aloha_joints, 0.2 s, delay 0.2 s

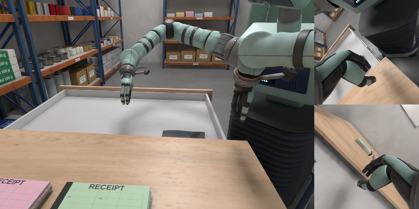R joints -38 108 47 99 -25 34 94, 587 -380 692, 22 22 -95, 67 67 31, 22, tips 13 22 104, 18 57 105, 3 57 105. L joints 128 53 -82 116 -83 79 108, 448 14 735, 16 17 -97, 69 69 23, 23, tips 13 -22 104, 18 -57 105, 4 -57 105. Torso joints 8. Camera 951 239 993, -59 -70 -41, -77 64 0
[2.241, 0.923, -1.439, 2.027, -1.444, 1.385, 1.892, 0.28, 0.013, -0.022, 0.104, 0.018, -0.057, 0.105, 0.004, -0.057, 0.105, -0.663, 1.887, 0.820, 1.733, -0.432, 0.588, 1.637, 0.28, 0.013, 0.022, 0.104, 0.018, 0.057, 0.105, 0.003, 0.057, 0.105, 0.008]

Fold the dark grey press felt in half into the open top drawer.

done
